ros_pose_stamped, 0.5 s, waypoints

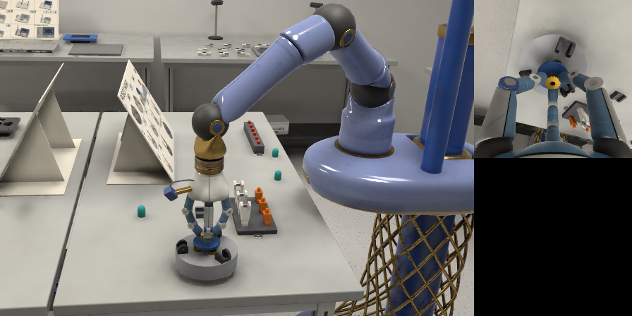R 512 302 910, 0 0 -100, -7 -100 0, 22, tips 0 -19 145, 16 9 145, -16 9 145. Base. Camera 621 1336 1526, -15 -91 -39, -99 14 4
pose: {position: {x: 0.5124, y: 0.3025, z: 0.9104}, orientation: {x: -0.999, y: 0.034, z: -0.001, w: 0.001}}
gripper: {position: 0.0216}
thumb: {thumb_x: 0.0000, thumb_y: -0.0194, thumb_z: 0.1449}
index: {index_x: 0.0165, index_y: 0.0091, index_z: 0.1449}
middle: {middle_x: -0.0159, middle_y: 0.0089, middle_z: 0.1449}
base: {forward: 0.0000, left: 0.0000, turn_left: 0.000}

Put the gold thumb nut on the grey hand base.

pose: {position: {x: 0.5124, y: 0.3027, z: 0.9101}, orientation: {x: -0.999, y: -0.042, z: -0.001, w: 0.000}}
gripper: {position: 0.0087}
thumb: {thumb_x: 0.0000, thumb_y: -0.0204, thumb_z: 0.1450}
index: {index_x: 0.0174, index_y: 0.0093, index_z: 0.1449}
middle: {middle_x: -0.0169, middle_y: 0.0089, middle_z: 0.1450}
base: {forward: 0.0001, left: 0.0000, turn_left: 0.000}
